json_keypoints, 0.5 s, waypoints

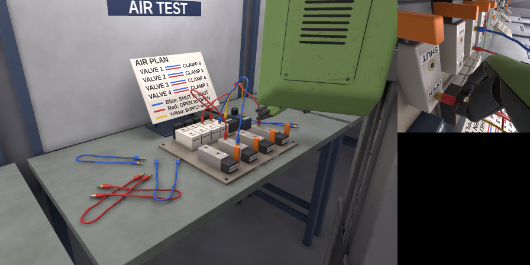R 223 -659 956, 78 -33 -53, 34 94 -8, 0, tips 19 38 124, 21 55 125, 6 33 90, -11 45 114. Base. Camera 57 496 1361, 34 -86 -39, -93 -37 0
{"arm": {"points": [129.1, -619.8, 1019.4, 219.8, -668.8, 957.2, 226.6, -650.0, 955.5], "thumb": [18.8, 38.2, 124.4], "index": [20.9, 54.6, 125.2], "middle": [5.6, 32.7, 90.4], "ring": [-10.7, 44.7, 113.7]}, "base": [0.0, 0.0, 0.000]}

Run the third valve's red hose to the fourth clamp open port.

{"arm": {"points": [128.2, -619.6, 1012.5, 218.5, -669.0, 949.9, 225.3, -650.3, 948.2], "thumb": [25.1, 54.7, 119.7], "index": [19.9, 41.5, 119.6], "middle": [5.6, 33.2, 91.3], "ring": [-10.6, 43.6, 113.0]}}
